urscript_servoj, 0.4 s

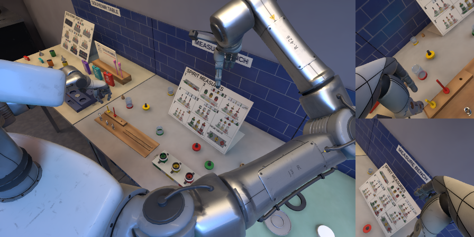R joints 77 63 -36 105 -109 99 -129, 600 -205 500, 0 0 -100, 100 0 0, 104, tips 9 -10 133, 25 112 135, 7 113 135, -11 113 131. L joints 31 58 -34 89 68 -52 -6, 690 415 118, 0 0 -100, -87 49 0, 11, tips 15 -31 134, 16 -70 135, 7 -47 80, -11 -43 71. Torso joints 869. Base. Camera -2 -281 892, 65 24 -72, 36 -93 1
servoj([1.3382, 1.1066, -0.6271, 1.8342, -1.9087, 1.7311, -2.2581]) # right
rq_move(0) # right
set_thumb([0.009, -0.010, 0.133]) # right
set_index([0.025, 0.112, 0.135]) # right
set_middle([0.007, 0.113, 0.135]) # right
set_ring([-0.011, 0.113, 0.131]) # right
servoj([0.5488, 1.0115, -0.5921, 1.5505, 1.1919, -0.9071, -0.1007]) # left
rq_move(227) # left
set_thumb([0.015, -0.031, 0.134]) # left
set_index([0.016, -0.070, 0.135]) # left
set_middle([0.007, -0.047, 0.080]) # left
set_ring([-0.011, -0.043, 0.071]) # left
set_torso([0.869])
set_base([0.000, 0.000, 0.0000])

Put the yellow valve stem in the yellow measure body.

servoj([0.5462, 1.0042, -0.5957, 1.5481, 1.1834, -0.9023, -0.0980]) # left
set_ring([-0.011, -0.044, 0.071]) # left
set_base([0.000, 0.000, 0.0004])
